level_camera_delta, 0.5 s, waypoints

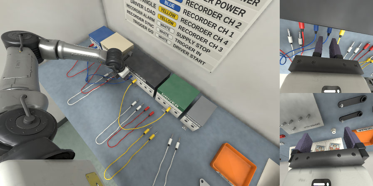R 437 554 -280, 0 100 0, -64 0 76, 94. L -92 599 432, 15 98 15, 71 0 -70, 22. Base. Head 50 62. Camera 1511, 0 88 47, 100 0 0

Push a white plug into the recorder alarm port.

R500500500 L442492503500501500500 B500500500
